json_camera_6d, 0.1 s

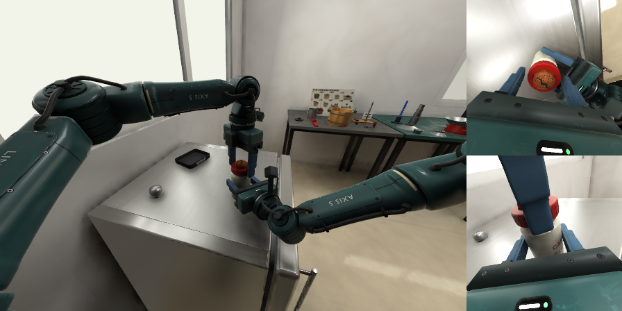R 19 79 497, -43 -30 85, 90 -21 39, 60. L 23 32 461, 0 88 47, 61 37 -70, 74. Base. Camera 1208, 0 -88 -47
{"right": {"position": [0.019, 0.079, 0.497], "rotation": [-0.062, -0.931, -0.359, 0.899, -0.208, 0.386], "gripper": 0.060}, "left": {"position": [0.023, 0.032, 0.461], "rotation": [0.793, -0.284, 0.539, 0.609, 0.371, -0.701], "gripper": 0.074}, "base": [0.000, 0.000, 0.000]}

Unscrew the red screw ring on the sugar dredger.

{"right": {"position": [0.019, 0.079, 0.496], "rotation": [-0.061, -0.931, -0.359, 0.899, -0.208, 0.386], "gripper": 0.050}, "left": {"position": [0.023, 0.032, 0.461], "rotation": [0.980, -0.090, 0.179, 0.200, 0.459, -0.865], "gripper": 0.074}, "base": [0.000, 0.000, 0.000]}
